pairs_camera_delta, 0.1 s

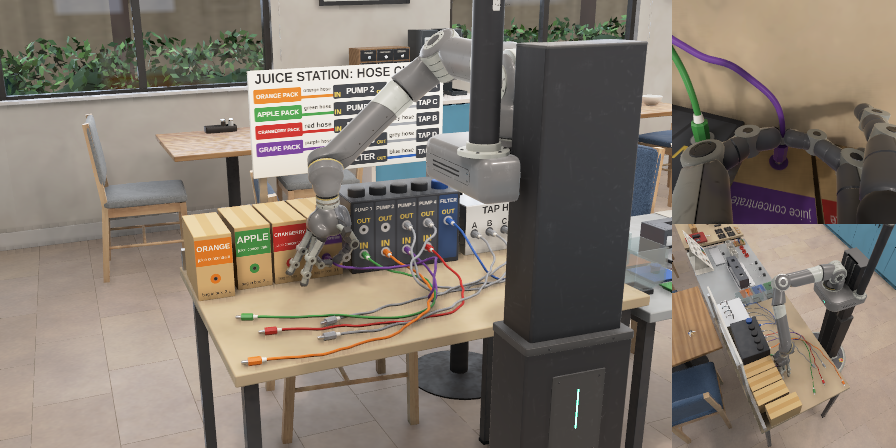R -11 107 1934, 6 89 45, -89 25 -38, 2, tips 0 -15 158, 30 94 177, 0 10 160, -30 107 171. Base. Camera 1508, -2 -96 -29

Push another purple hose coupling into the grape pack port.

position x=-6 y=-1 z=+2 rotation rx=+0.0 ry=-0.7 rz=-0.1 grip=-2 thumb thumb_x=+0 thumb_y=+18 thumb_z=-11 index index_x=+0 index_y=+0 index_z=+0 middle middle_x=+0 middle_y=-25 middle_z=-18 ring ring_x=+0 ring_y=+0 ring_z=+0 | base forward=+0 left=+0 turn_left=+0.0
